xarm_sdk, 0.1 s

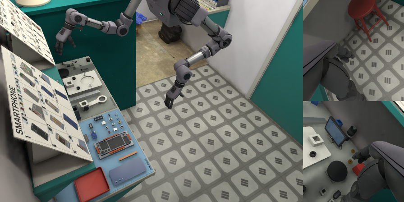R 601 -262 1018, 3 -3 -100, 92 39 1, 96, tips 15 -12 123, 26 105 124, 5 106 125, -11 40 66, -27 37 60. L 82 305 826, -33 10 -94, -94 7 34, 96, tips 15 12 123, 26 -105 124, 5 -106 125, -16 -106 122, -40 -102 103. Base. Camera 728 1058 1857, -36 -58 -73, -88 48 5
right.set_servo_cartesian([600.7, -261.6, 1017.6, 179.3, 2.2, 112.8])
right.set_gripper_position(850)
right.move_thumb(15.0, -12.3, 123.0)
right.move_index(25.9, 105.4, 124.4)
right.move_middle(5.0, 106.2, 125.3)
right.move_ring(-11.3, 39.9, 66.5)
right.move_little(-27.0, 37.3, 59.6)
left.set_servo_cartesian([81.9, 305.0, 825.6, 160.0, 4.1, -96.1])
left.set_gripper_position(850)
left.move_thumb(15.0, 12.0, 123.1)
left.move_index(25.9, -105.4, 124.4)
left.move_middle(5.0, -106.2, 125.3)
left.move_ring(-16.1, -106.4, 121.7)
left.move_little(-39.7, -102.0, 103.2)
base.move(0.0, 0.0, 0.0)

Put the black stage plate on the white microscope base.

right.set_servo_cartesian([635.4, -249.1, 982.5, 179.4, 1.3, 116.1])
right.move_thumb(15.0, -11.9, 123.1)
right.move_ring(-11.2, 40.0, 66.4)
right.move_little(-26.7, 37.5, 60.0)
left.set_servo_cartesian([82.3, 304.9, 825.7, 160.0, 4.0, -96.0])
